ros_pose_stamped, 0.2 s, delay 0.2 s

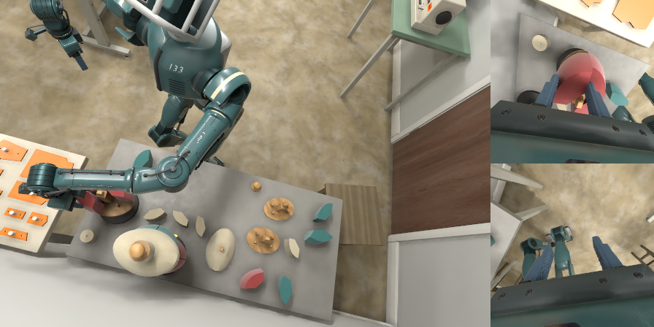R 280 -310 994, 0 0 -100, -16 -99 0, 68. L 579 109 961, 0 0 -100, -81 -59 0, 46. Base. Camera 441 520 1835, -35 -14 -93, -68 72 15
right_pose: {position: {x: 0.2804, y: -0.3095, z: 0.9941}, orientation: {x: -0.997, y: 0.083, z: -0.001, w: 0.000}}
right_gripper: {position: 0.0682}
left_pose: {position: {x: 0.5794, y: 0.1090, z: 0.9613}, orientation: {x: 0.892, y: -0.453, z: 0.002, w: 0.002}}
left_gripper: {position: 0.0456}
base: {forward: 0.0000, left: 0.0000, turn_left: 0.000}

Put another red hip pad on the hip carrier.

right_pose: {position: {x: 0.2806, y: -0.3095, z: 0.9941}, orientation: {x: -0.997, y: 0.083, z: -0.001, w: 0.000}}
left_pose: {position: {x: 0.5798, y: 0.1087, z: 0.9515}, orientation: {x: 0.892, y: -0.453, z: 0.002, w: 0.002}}
left_gripper: {position: 0.0349}
base: {forward: 0.0000, left: 0.0002, turn_left: 0.000}
